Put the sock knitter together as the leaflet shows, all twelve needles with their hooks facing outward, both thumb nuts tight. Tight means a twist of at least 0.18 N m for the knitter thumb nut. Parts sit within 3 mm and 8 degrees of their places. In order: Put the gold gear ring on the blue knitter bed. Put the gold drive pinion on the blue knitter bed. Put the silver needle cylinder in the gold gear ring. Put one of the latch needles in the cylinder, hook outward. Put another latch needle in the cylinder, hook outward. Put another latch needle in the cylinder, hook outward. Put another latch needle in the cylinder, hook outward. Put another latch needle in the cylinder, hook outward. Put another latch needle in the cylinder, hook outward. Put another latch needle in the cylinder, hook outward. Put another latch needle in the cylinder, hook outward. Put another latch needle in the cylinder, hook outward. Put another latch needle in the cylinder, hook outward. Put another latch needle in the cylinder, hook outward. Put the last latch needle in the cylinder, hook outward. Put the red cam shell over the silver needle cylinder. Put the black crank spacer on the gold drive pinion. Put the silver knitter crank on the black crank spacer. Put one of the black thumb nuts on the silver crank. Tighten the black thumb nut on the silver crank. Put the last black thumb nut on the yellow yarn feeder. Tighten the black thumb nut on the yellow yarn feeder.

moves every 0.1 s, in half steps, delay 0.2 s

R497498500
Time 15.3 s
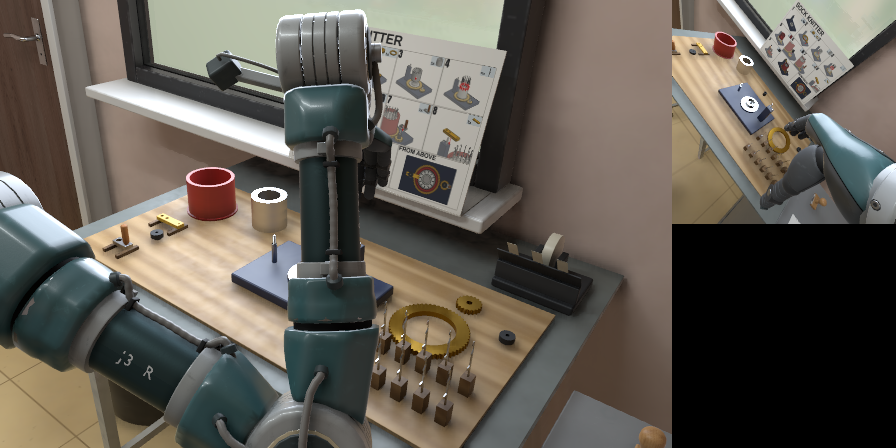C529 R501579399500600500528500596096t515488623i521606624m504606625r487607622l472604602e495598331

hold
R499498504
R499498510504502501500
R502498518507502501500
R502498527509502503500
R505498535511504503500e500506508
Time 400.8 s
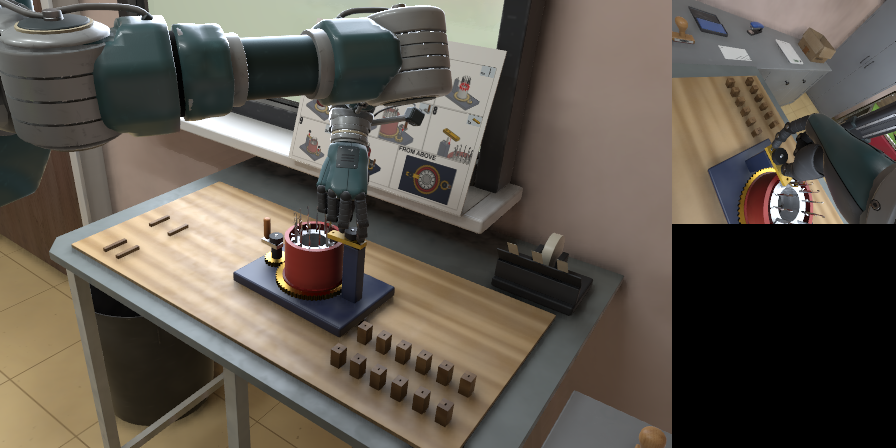C529 R509620460500600500490500401002t501536624i530561625m506545569r490541562l478541556e517539413

Rt512508498i494490496
Rt512509497i493490496
Rt513510496
Rt513511496i494489495
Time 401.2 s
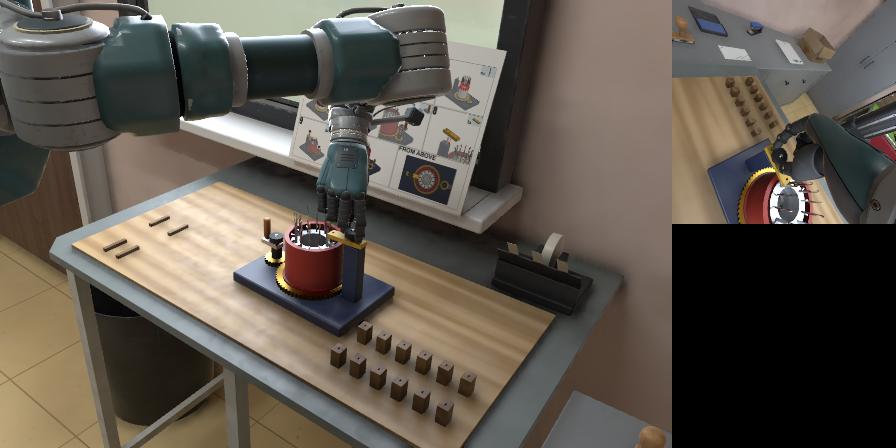C529 R509620460500600500490500401003t504535625i527561625m506545569r490541562l478541556e517539413

Rt513513495i495488495
Rt512514495i495487495
hold
Rt505500500i497501500
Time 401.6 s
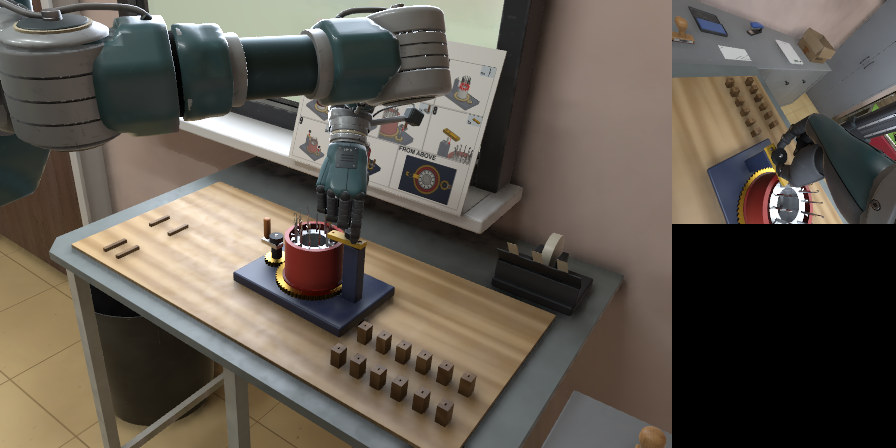C529 R509620460500600500490500401008t509532624i520564625m506545569r490541562l478541556e517539413

Rt504497500i499503500
Rt502496500i499505500
Rt499497500i502503500
Rt491500500i508501500
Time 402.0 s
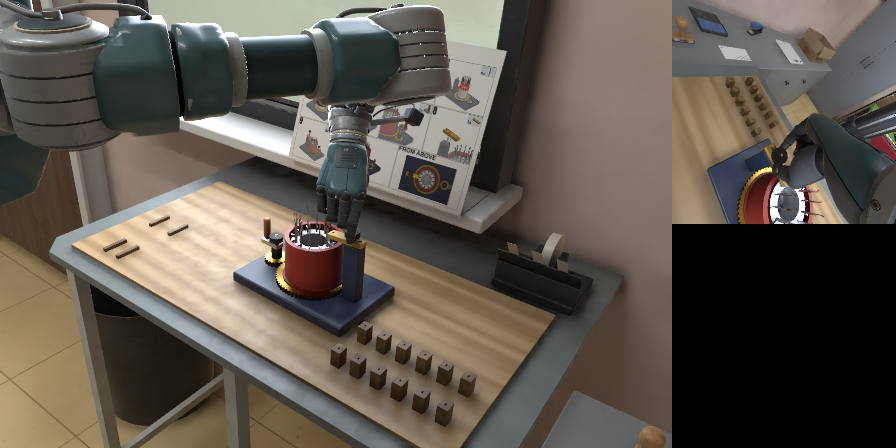C529 R509620460500600500490500401012t515530624i515567625m506545569r490541562l478541556e517539413

Rt486504500i514496500
Rt485507500i514493500
Rt492509499i508492499
Rt501511499i500490498
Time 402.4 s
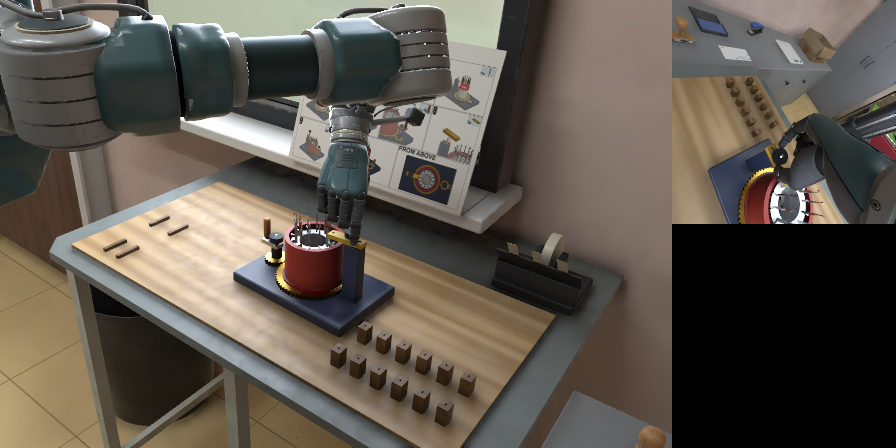C529 R509620460500600500490500401014t508528624i523569625m506545569r490541562l478541556e517539413

Rt509513498i494487497
Rt511513498i493487496
Rt511508499i494490497
Rt512508499i495491497
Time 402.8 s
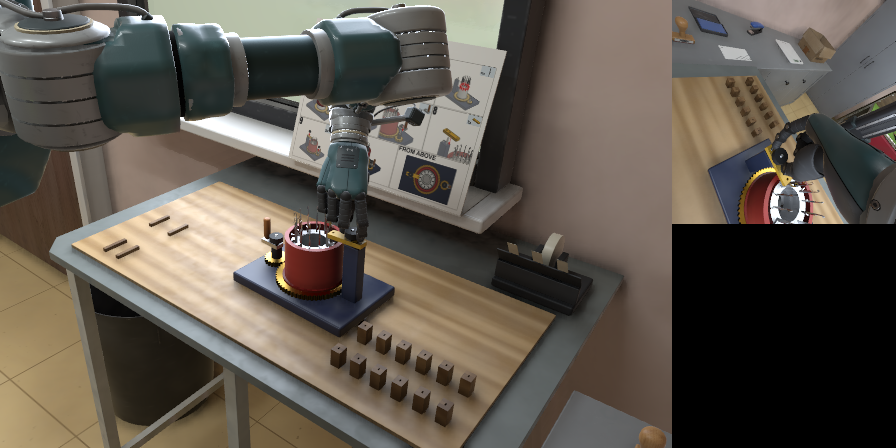C529 R509620460500600500490500401000t502537624i529560624m506545569r490541562l478541556e517539413

Rt512508498i494491496
Rt513509497i494490496
Rt512511496i493490496
Rt512512495i494489495
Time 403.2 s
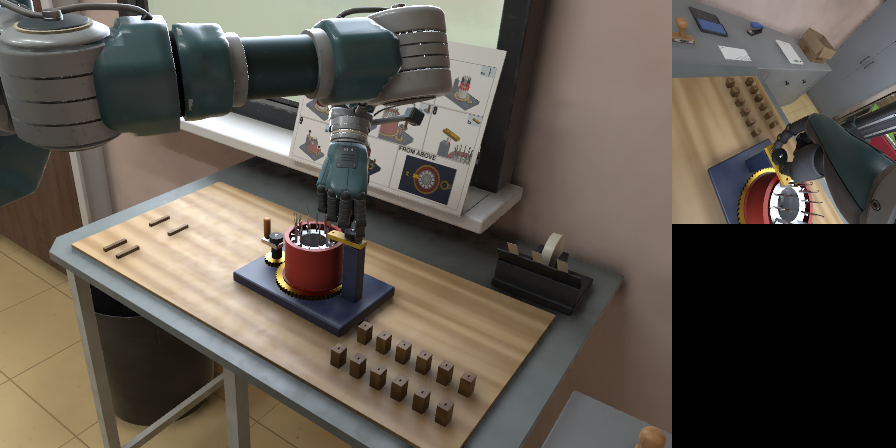C529 R509620460500600500490500401003t505535625i527561625m506545569r490541562l478541556e517539413

Rt512513495i495488496
Ri497487496
Rt508515495
Rt503499500i498502500
